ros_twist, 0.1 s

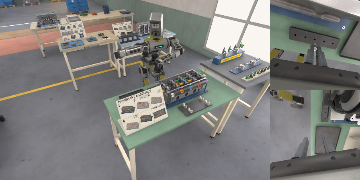R 328 -267 264, 0 0 -100, 94 35 0, 40. L 385 -159 94, 0 0 -100, 12 -99 0, 9. Base. Camera 1554 -848 1042, -73 27 -62, 37 93 -3

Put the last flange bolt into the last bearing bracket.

right_twist: {linear: {x: 0.000, y: 0.000, z: 0.000}, angular: {x: 0.00, y: 0.00, z: 0.00}}
right_gripper: {position: 0.040}
left_twist: {linear: {x: 0.012, y: 0.001, z: 0.285}, angular: {x: 0.00, y: 0.00, z: 0.00}}
left_gripper: {position: 0.000}
cmd_vel: {linear: {x: 0.000, y: 0.000}, angular: {z: 0.00}}
